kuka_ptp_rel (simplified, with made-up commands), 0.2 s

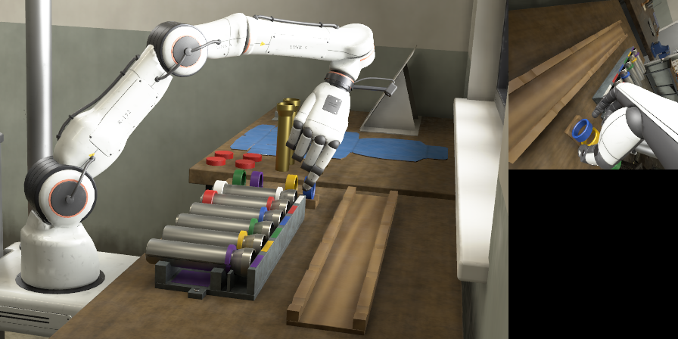R joints -40 34 60 -65 145 61, 492 352 69, -34 26 -90, 1 -96 -28, 45, tips 21 21 176, 21 112 178, 9 62 105, -14 57 94, -30 56 84. Torso joints 342. Camera 750 -1450 495, -20 95 -23, 97 22 5

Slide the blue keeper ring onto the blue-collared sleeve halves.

PTP_REL {A1 -0.10, A2 -0.05, A3 0.71, A4 1.17, A5 -1.39, A6 1.28}
GRIP(44.7)
